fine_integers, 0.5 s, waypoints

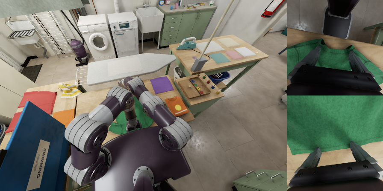R 564 -9 815, 1 0 -100, 1 100 0, 94. L 218 -10 817, -21 0 -98, 0 100 0, 90. Base. Camera 10 -21 1651, 53 -16 -83, -29 -96 0
56423,-909,81492,104,31343,-24,9399,21850,-958,81696,-61,-29333,-21,8997,0,0,0

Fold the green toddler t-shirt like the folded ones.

56914,-607,83799,104,30921,-56,9400,21818,-930,81626,-63,-29311,-39,9008,8,2,0
